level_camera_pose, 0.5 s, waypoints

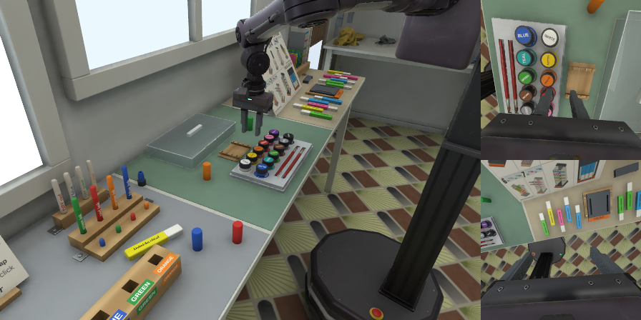R 396 171 1297, 0 100 0, 55 0 83, 110. L 50 436 892, 0 100 -1, -90 1 44, 34. Base. Camera 529, 2 52 85, 100 -4 0
R599543574500600500555500583110 L512609473500600499410501544034 B500500500

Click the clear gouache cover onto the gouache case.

L470610490500600500410500543037
